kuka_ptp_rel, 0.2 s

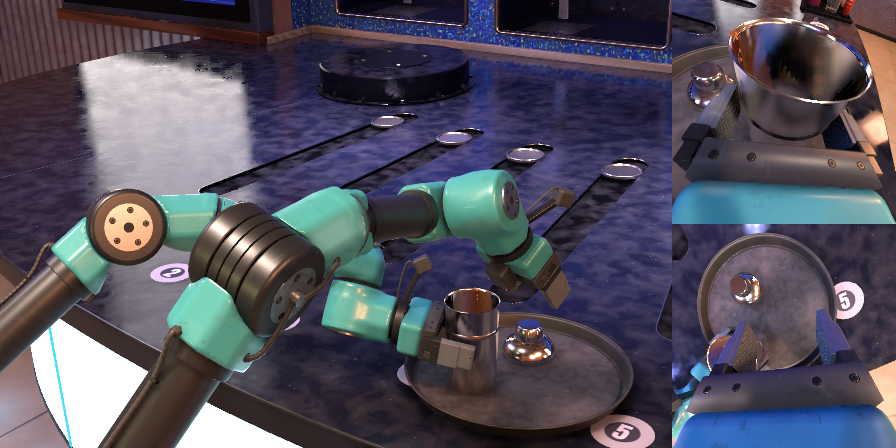R joints -7 34 76 -37 42 28, 801 -299 196, 57 -5 -82, -9 -100 0, 68. L joints -21 58 66 95 30 56, 773 -201 83, 51 -84 -17, -85 -52 0, 94. Camera -244 -1050 823, 62 69 -38, 73 -68 -5

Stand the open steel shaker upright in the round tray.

L: PTP_REL {A1 0.23, A2 -0.45, A3 0.83, A4 0.50, A5 0.23, A6 -0.73}
